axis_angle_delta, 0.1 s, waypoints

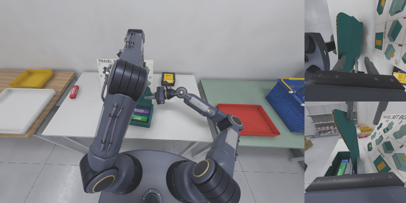R 483 90 164, -1 96 -28, 100 1 1, 9. L 512 141 272, -23 2 -97, 97 -10 -23, 58. Base. Camera 47 7 709, 59 6 -80, 10 -99 0

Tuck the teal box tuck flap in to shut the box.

right position: 0.2 -0.1 0.0; rotation: -0.19 0.59 -0.79 0.8; gripper: 0.4
left position: -2.0 0.3 -1.5; rotation: 0.05 1.00 -0.04 2.0; gripper: 5.8
